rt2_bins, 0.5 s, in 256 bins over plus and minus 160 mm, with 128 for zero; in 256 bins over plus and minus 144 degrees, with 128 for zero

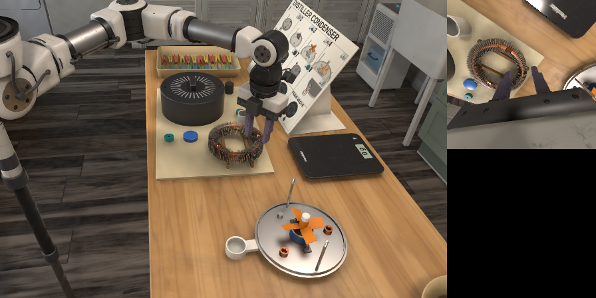R 758 93 95, 0 0 -100, 72 -70 0, 41. Base. Camera 560 -614 632, 12 77 -63, 99 -12 5

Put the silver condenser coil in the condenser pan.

0 128 128 108 128 128 128 161 128 128 128
